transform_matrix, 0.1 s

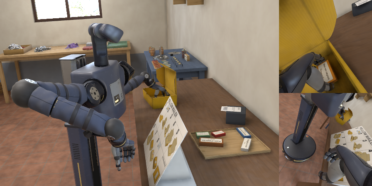R 271 -359 915, 0 0 -100, -17 99 0, 42, tips 15 18 124, 21 75 126, 4 75 125, -12 75 121, -28 78 109. L 178 652 807, 12 -14 -98, -84 -53 -3, 69, tips 15 -6 124, 21 -90 125, 4 -90 125, -12 -90 122, -27 -83 111. Base. Camera 691 -1257 1517, -32 90 -31, 95 32 -6
right matrix: -0.985 -0.171 0.002 0.271 -0.171 0.985 -0.004 -0.359 -0.001 -0.004 -1.000 0.915; gripper: 0.042; thumb: 0.015 0.018 0.124; index: 0.021 0.075 0.126; middle: 0.004 0.075 0.125; ring: -0.012 0.075 0.121; little: -0.028 0.078 0.109
left matrix: 0.522 -0.845 0.116 0.178 -0.834 -0.534 -0.136 0.652 0.176 -0.026 -0.984 0.807; gripper: 0.069; thumb: 0.015 -0.006 0.124; index: 0.021 -0.090 0.125; middle: 0.004 -0.090 0.125; ring: -0.012 -0.090 0.122; little: -0.027 -0.083 0.111
base: 0.000 0.000 0.000

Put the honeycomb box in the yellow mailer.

right matrix: -0.985 -0.171 0.001 0.271 -0.171 0.985 -0.004 -0.359 0.000 -0.004 -1.000 0.915; thumb: 0.015 0.018 0.125
left matrix: 0.523 -0.845 0.115 0.178 -0.834 -0.535 -0.133 0.652 0.174 -0.026 -0.984 0.800; gripper: 0.055; thumb: 0.016 -0.027 0.123; index: 0.021 -0.078 0.125; middle: 0.004 -0.082 0.125; ring: -0.012 -0.087 0.122; little: -0.028 -0.086 0.109
